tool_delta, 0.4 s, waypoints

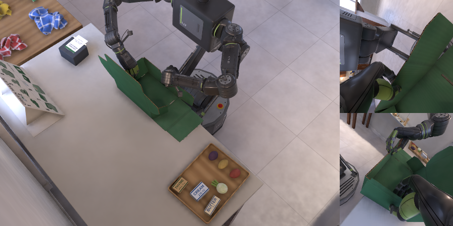R -187 1659 1223, 2 100 -2, 71 -2 -70, 29, tips 15 27 123, 21 70 125, 4 70 124, -13 68 121, -28 71 109. L 8 1655 1163, -42 86 28, -70 -12 -70, 0, tips 16 -42 124, 21 -53 125, 7 -54 125, -12 -54 121, -28 -49 109. Base. Camera 2506, 1 87 50, 100 -1 0

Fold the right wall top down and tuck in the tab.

R500499500500500500499t500500500i500498500m500500500r500500499l500501500 L500502499505500496500t506460474i499525486m498514492r501506497l500500500 B500500500
